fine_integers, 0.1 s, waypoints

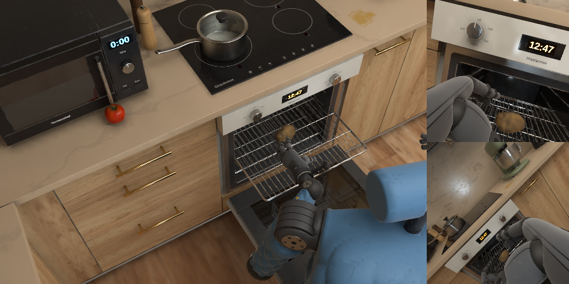R 450 -58 988, -17 96 -24, 98 14 -15, 96, tips 17 -13 122, 29 106 124, 6 107 125, -18 107 121. L 596 306 680, 83 -10 -55, -27 -94 -23, 96, tips 17 13 122, 29 -105 124, 6 -106 125, -18 -107 121. Camera -463 237 2115, 57 21 -80, 29 -96 -5
44960,-5802,98846,-13266,-13612,-8699,9600,1684,-1268,12194,2905,10594,12350,560,10698,12462,-1797,10677,12109,59629,30643,68021,-26470,5358,-14530,9600,1684,1297,12169,2893,-10478,12391,560,-10648,12497,-1801,-10726,12097

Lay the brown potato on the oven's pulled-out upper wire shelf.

44950,-5821,98861,-13269,-13622,-8711,9600,1682,-1266,12195,2905,10594,12350,560,10697,12462,-1797,10676,12109,59488,30435,68023,-26500,5441,-14577,9600,1708,1365,12163,2861,-10659,12366,560,-10607,12482,-1750,-10651,12108
